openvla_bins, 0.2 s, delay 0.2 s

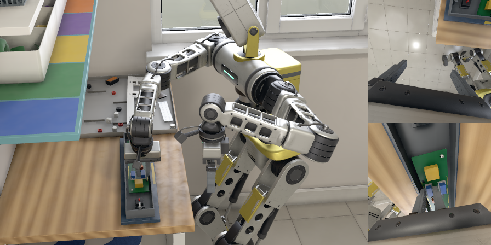R -133 161 1767, -3 70 71, -99 5 -9, 18. L 73 143 1489, 1 86 51, 4 -51 86, 110. Base. Camera 1075, -1 -86 -51

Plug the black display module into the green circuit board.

124 106 130 127 131 129 51 128 128 128 128 128 128 255 128 128 128
